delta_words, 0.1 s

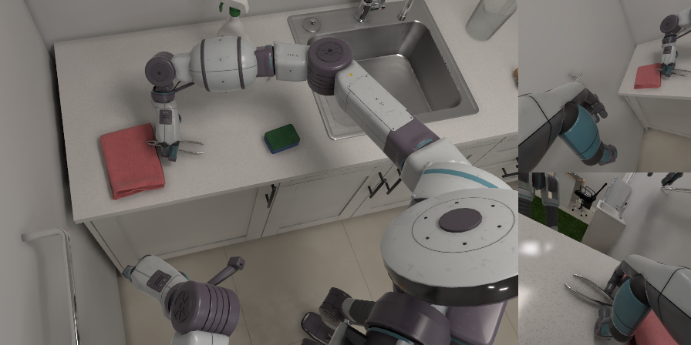R -131 1298 663, 0 100 -5, 1 -5 -100, 14, tips 24 33 133, 26 80 136, 9 54 93. L -95 994 190, 1 100 0, 86 -1 -51, 60, tips 21 -18 153, 30 -98 155, 5 -98 154. Camera 1300, 9 91 41, 100 -10 0

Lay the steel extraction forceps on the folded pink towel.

R right 0 close 5t500503500i500495500m500500499 L open 1t500499500i500500500m500500500
